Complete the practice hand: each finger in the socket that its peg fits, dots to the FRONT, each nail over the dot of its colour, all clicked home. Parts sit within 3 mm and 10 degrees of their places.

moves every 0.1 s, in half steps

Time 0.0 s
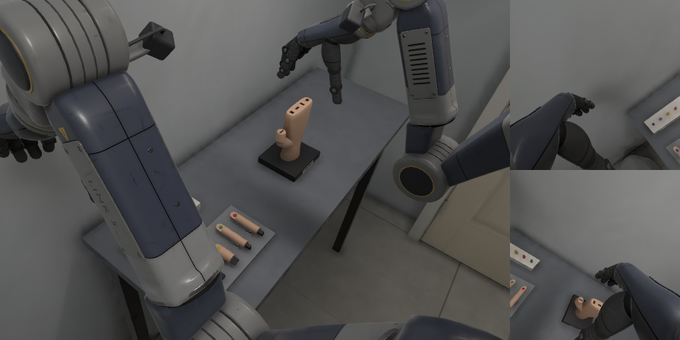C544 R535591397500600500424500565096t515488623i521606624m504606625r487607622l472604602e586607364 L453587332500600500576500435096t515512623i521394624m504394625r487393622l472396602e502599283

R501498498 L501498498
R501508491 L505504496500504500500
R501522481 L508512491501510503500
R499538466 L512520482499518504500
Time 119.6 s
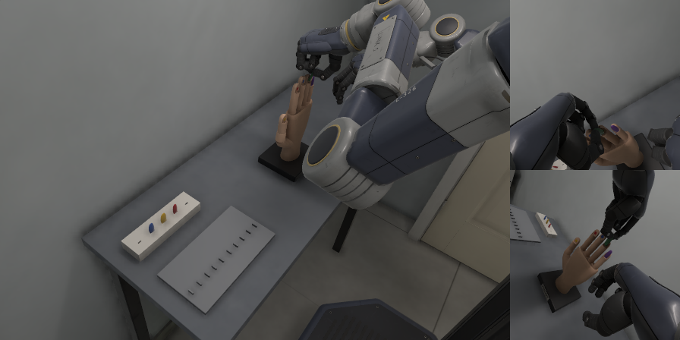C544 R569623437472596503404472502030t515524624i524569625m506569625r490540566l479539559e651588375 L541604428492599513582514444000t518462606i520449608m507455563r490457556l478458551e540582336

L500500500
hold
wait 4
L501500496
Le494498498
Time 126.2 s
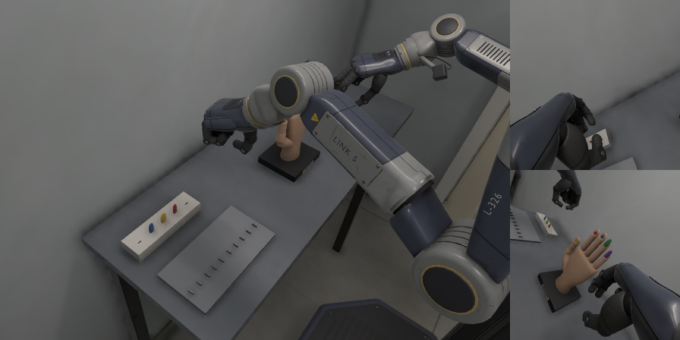C544 R569623437472596503404472502030t515524624i524569625m506569625r490540566l479539559e651588375 L498621384495599511585510448007t518469606i518437608m507456574r490460566l478461560e571593307

L421540445497500500500
L423540443
L423540443500502500500e457494477
L423538446
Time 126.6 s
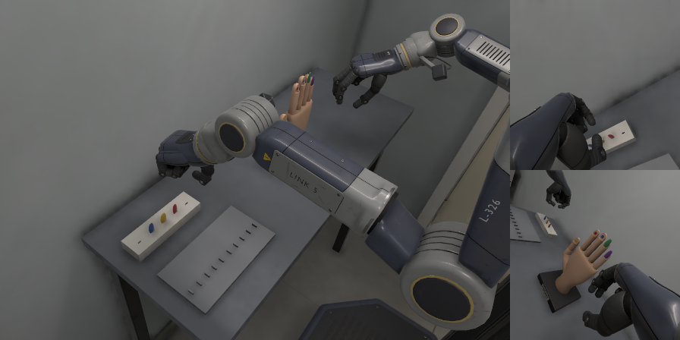C544 R569623437472596503404472502030t515524624i524569625m506569625r490540566l479539559e651588375 L480630372496599510584509447007t518469606i518437608m507456574r490460566l478461560e564593304

L425540447500500500500
L439544458
L454546467500500500500
L475544480
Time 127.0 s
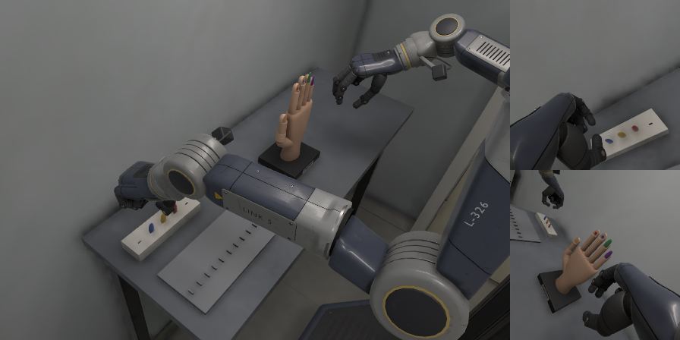C544 R569623437472596503404472502030t515524624i524569625m506569625r490540566l479539559e651588375 L466640363496599510584508446007t518469606i518437608m507456574r490460566l478461560e554590299

L490536490
L500520497
hold
hold
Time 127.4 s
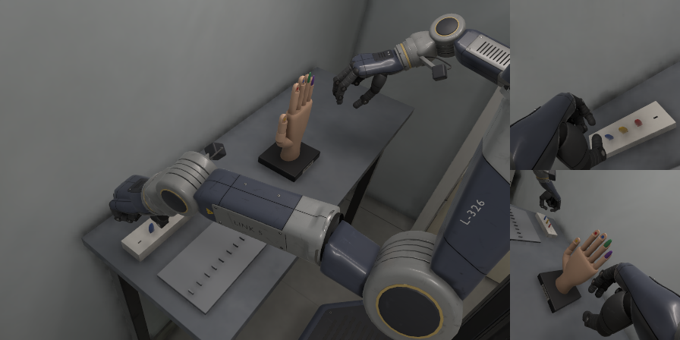C544 R569623437472596503404472502030t515524624i524569625m506569625r490540566l479539559e651588375 L465646361496599510584508447007t518469606i518437608m507456574r490460566l478461560e553590299

hold
hold
L502498501
L503498502
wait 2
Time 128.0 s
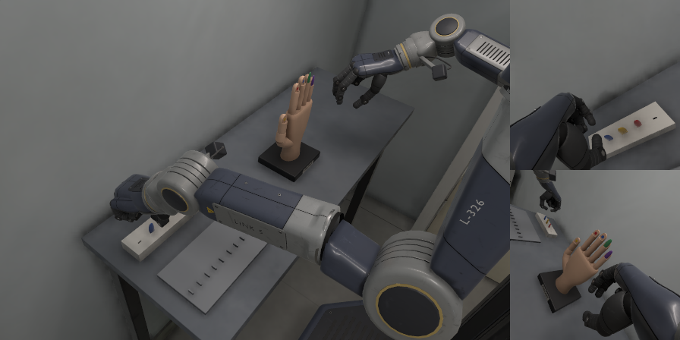C544 R569623437472596503404472502030t515524624i524569625m506569625r490540566l479539559e651588375 L465646362496599510584508447007t518469606i518437608m507456574r490460566l478461560e553590299

hold
L500514500
L499528502
L499534502
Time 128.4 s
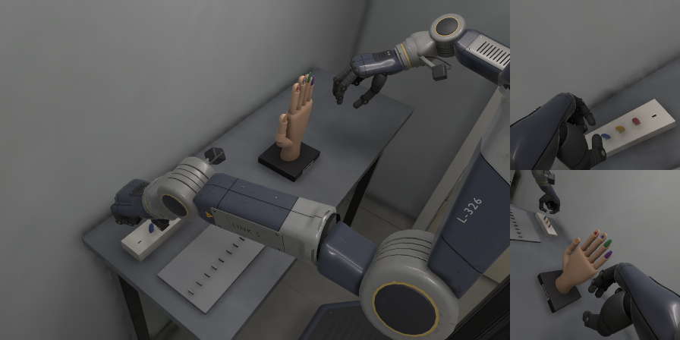C544 R569623437472596503404472502030t515524624i524569625m506569625r490540566l479539559e651588375 L464650362496599510584508447007t518469606i518437608m507456574r490460566l478461560e552590299

L500532500
L500528500
L502524501
L503512500
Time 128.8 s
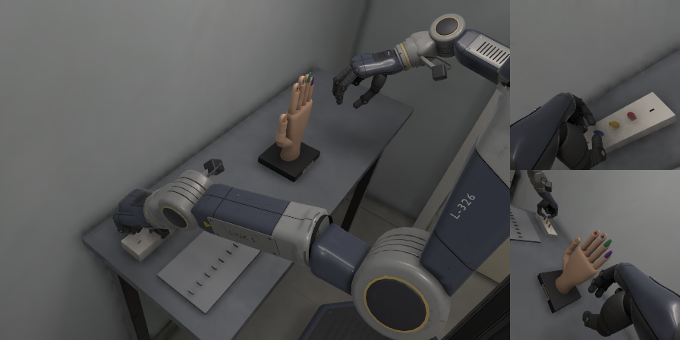C544 R569623437472596503404472502030t515524624i524569625m506569625r490540566l479539559e651588375 L464656363496599510584508446007t518469606i518437608m507456574r490460566l478461560e550589300

L501502498
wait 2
Lt500496500i501505499
Lt500495500
Li501505500
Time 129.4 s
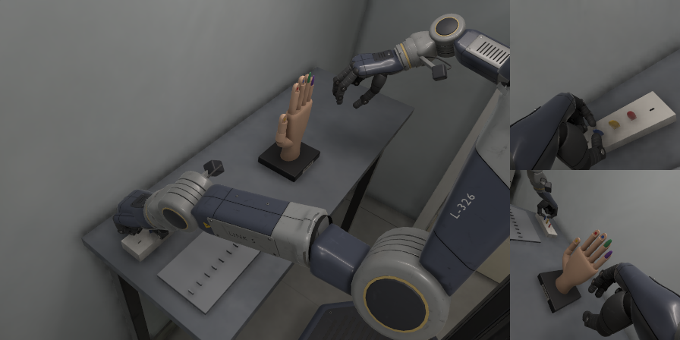C544 R569623437472596503404472502030t515524624i524569625m506569625r490540566l479539559e651588375 L464656362496599510584508447002t518466606i518441608m507456574r490460566l478461560e550589300

Li501505500
Lt500499500i500505500
Lt500499500i500505500
Lt500498500i500504500
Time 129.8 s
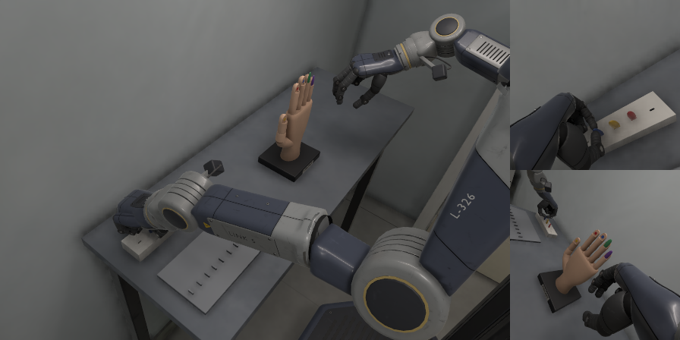C544 R569623437472596503404472502030t515524624i524569625m506569625r490540566l479539559e651588375 L464656362496599510584508447000t518464606i519446608m507456574r490460566l478461560e550589300

Lt500497500
L503498500t500501500i500501500
L503488500t500499498i501503498m500500499r500500499l501500499
L503478500t500497497i501505497m500500497r500500497l501500497
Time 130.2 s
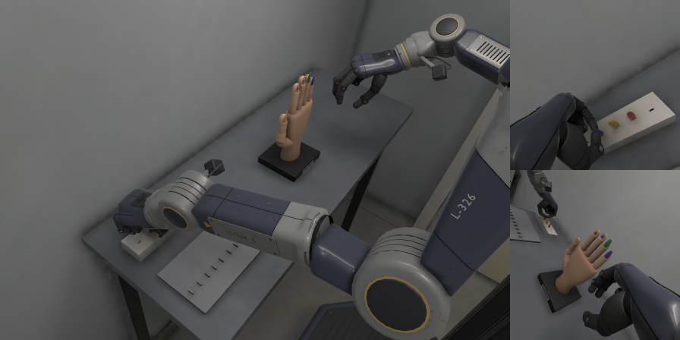C544 R569623437472596503404472502030t515524624i524569625m506569625r490540566l479539559e651588375 L464656362496599510584508447000t518463607i519448608m507456574r490460566l478461560e550589300

L503474500
L504476501t501495498m500500497r500500497l501500497
L506484499m500500497r500500497l501500498
Lt500496499m500500497r500500497l500500498
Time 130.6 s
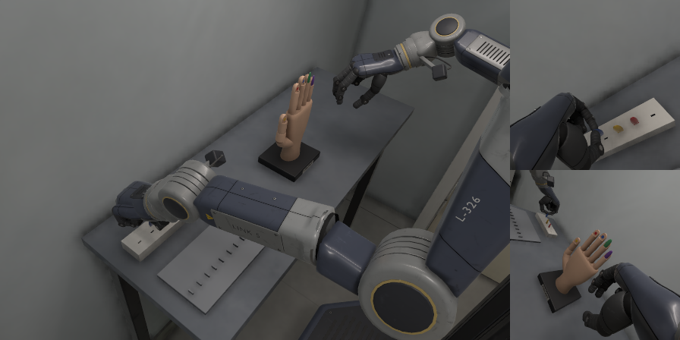C544 R569623437472596503404472502030t515524624i524569625m506569625r490540566l479539559e651588375 L465650363496599510584509447000t518463606i519449607m507456570r490460562l479461556e552590300

Lt500498499i500502499m500500497r500500497l500500498
L500500500m500500497r500499498l500499498
Lt500498499m500500499l500499499
L501496498l500499500
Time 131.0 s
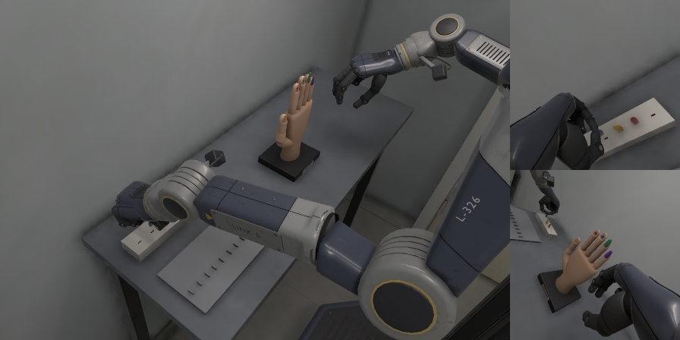C544 R569623437472596503404472502030t515524624i524569625m506569625r490540566l479539559e651588375 L464651363496599510584508447000t518463606i519449608m507456567r490459559l479460554e552590300

L504480501
L512462504e506502495
L529448515500502500500
L548442529502502501500
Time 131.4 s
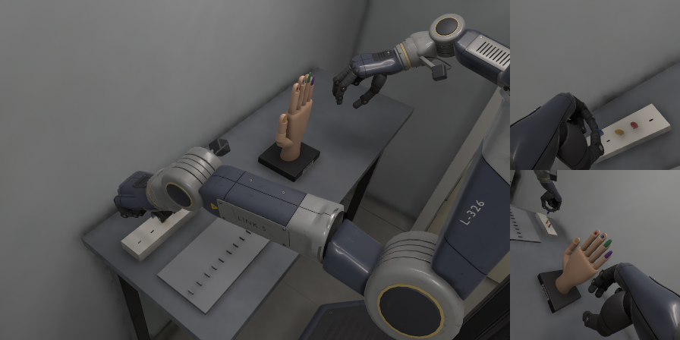C544 R569623437472596503404472502030t515524624i524569625m506569625r490540566l479539559e651588375 L466645363496599510584509446000t518463606i519449608m507456567r490459560l479459554e555590300

L568444540502502501500
L579448545
L581450549501502498500t500497499
L578452550503502500500i501503499m500500499r500499499
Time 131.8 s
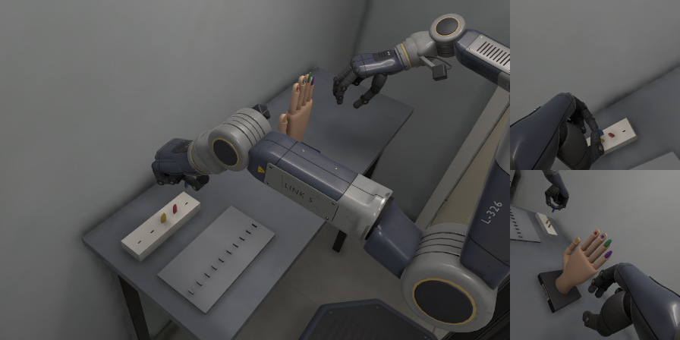C544 R569623437472596503404472502030t515524624i524569625m506569625r490540566l479539559e651588375 L483631374496599511583510445000t518463606i519449608m507456567r490459560l479459554e567593305

L579454548502502501500t501496498i501503498m500499498l500500499
L582454548502502501500i501504498r500499498l500499498
L582452548m500499498r499499498
L581454549501502498500t500495498m500500498r499499498l500499498
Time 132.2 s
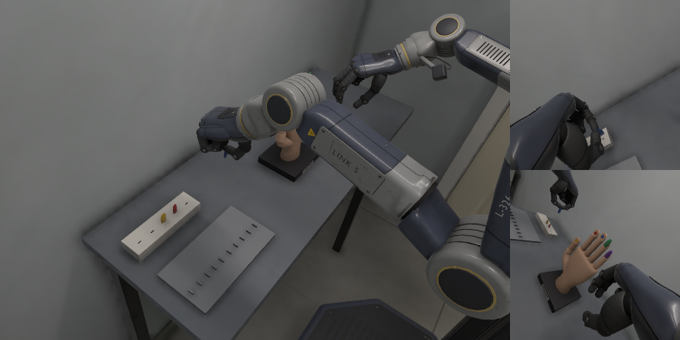C544 R569623437472596503404472502030t515524624i524569625m506569625r490540566l479539559e651588375 L501621385495599512582511445000t518463606i520449608m507455565r490458558l478459552e576593309

L579454548503504500500
L576454546
L576452546
L576450546502502501500e396496491
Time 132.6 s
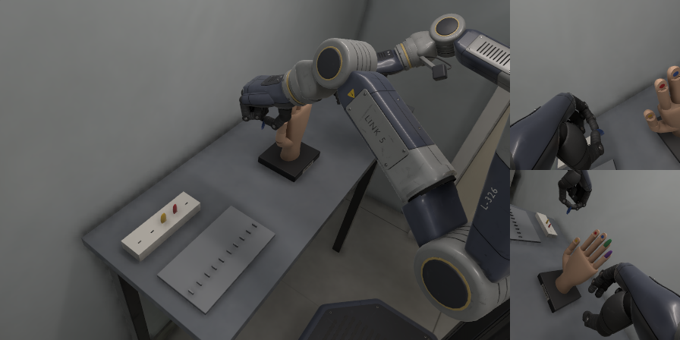C544 R569623437472596503404472502030t515524624i524569625m506569625r490540566l479539559e651588375 L516612395495599514582512443000t518462606i520449608m507455563r490457557l478458551e570593307

L577450544
L575454547501502498500
L567464564501504498500
L555476576
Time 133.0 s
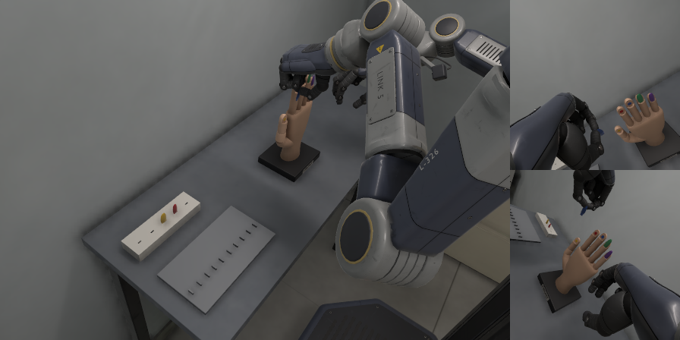C544 R569623437472596503404472502030t515524624i524569625m506569625r490540566l479539559e651588375 L533601408494599515580513442000t518462606i520449608m507455563r490457557l478458551e546589315

L538490575503502500500
L521502564
L504510544
L493510525
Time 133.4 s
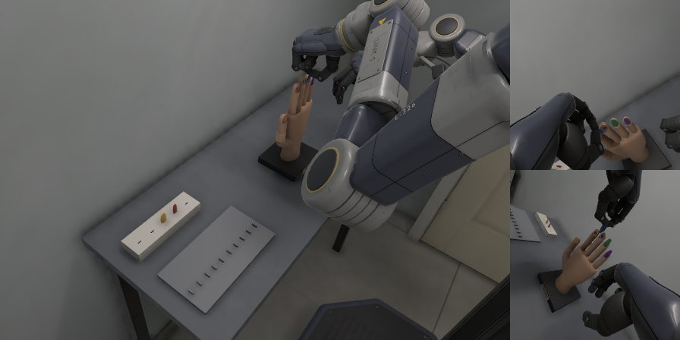C544 R569623437472596503404472502030t515524624i524569625m506569625r490540566l479539559e651588375 L538601422494599516580514442000t518462606i520449608m507455563r490457557l478458551e539584329

L494508508t501496498
Lt501498499i500502498m500500501l501501501
L500500497m500500502r500501502l501501502
Li500502499m500501503r500501503
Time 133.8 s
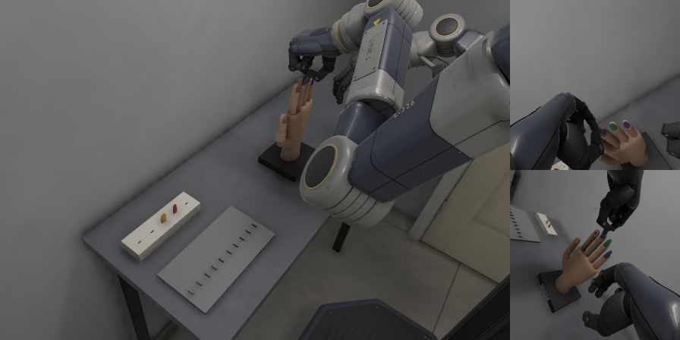C544 R569623437472596503404472502030t515524624i524569625m506569625r490540566l479539559e651588375 L537602424495599516580514441000t518462606i519449608m507455564r490458557l479459552e538584330

Ll500501502
hold
Lm499500502r500500501l500500501
L501500496
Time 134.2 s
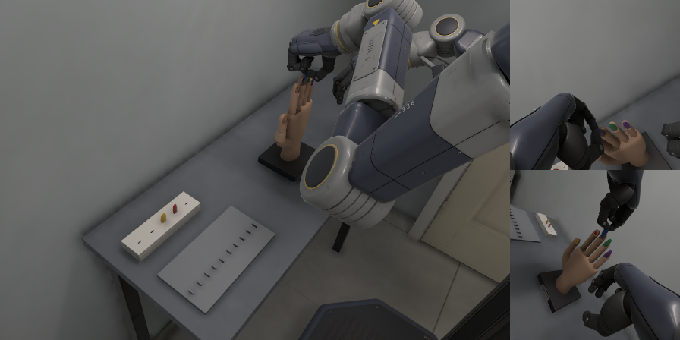C544 R569623437472596503404472502030t515524624i524569625m506569625r490540566l479539559e651588375 L537602424495599516580514441000t518462606i519449608m506456567r490458560l478460554e539584329

Le494496498
hold
hold
hold
L502498501
